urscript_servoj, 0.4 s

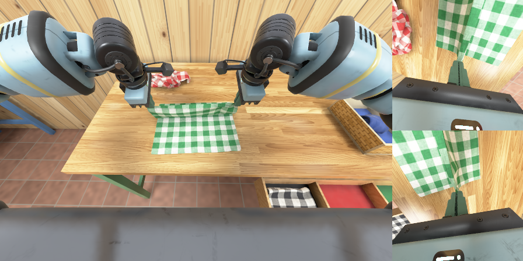R joints 118 36 -78 107 -104 94 -23, 543 -144 933, 27 1 -96, 96 4 27, 2. L joints 125 38 -87 110 -101 90 -16, 535 156 931, 28 1 -96, -96 -4 -28, 0. Torso joints 354. Base. Head 0 55. Camera 204 0 1244, 57 0 -82, 0 -100 0
servoj([2.0558, 0.6238, -1.3610, 1.8694, -1.8167, 1.6469, -0.4007]) # right
rq_move(249) # right
servoj([2.1765, 0.6680, -1.5193, 1.9184, -1.7660, 1.5632, -0.2823]) # left
rq_move(254) # left
set_torso([0.354])
set_base([0.000, 0.000, 0.0000])
set_head([0.0014, 0.9601])

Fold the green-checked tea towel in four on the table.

servoj([1.9977, 0.6629, -1.3863, 1.9926, -1.8524, 1.6356, -0.3139]) # right
rq_move(243) # right
servoj([2.1228, 0.7008, -1.5409, 2.0308, -1.7991, 1.5498, -0.1994]) # left
rq_move(255) # left
